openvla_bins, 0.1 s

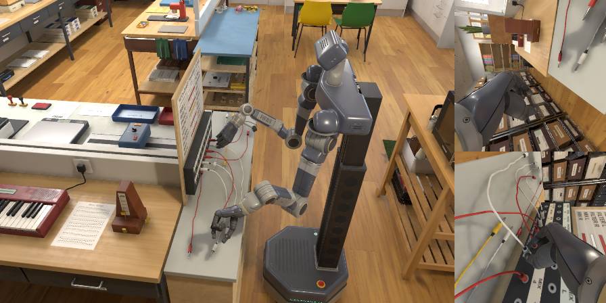R -46 -33 1876, -67 51 53, -15 60 -78, 1, tips 12 36 124, 17 59 125, 7 45 63, -10 43 56, -22 42 51. L -28 312 1295, -32 94 -6, 89 28 -37, 12, tips 15 -27 124, 15 -67 125, 6 -43 74, -10 -40 66, -22 -39 60. Base. Camera 1222, -1 -79 -61

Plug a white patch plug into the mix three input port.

129 128 128 128 134 131 0 128 128 128 128 128 128 128 128 128 128 128 128 128 128 128 128 128 128 128 128 128 34 128 128 128 128 128 128 128 128 128 128 128 128 128 128 128 128 128 128
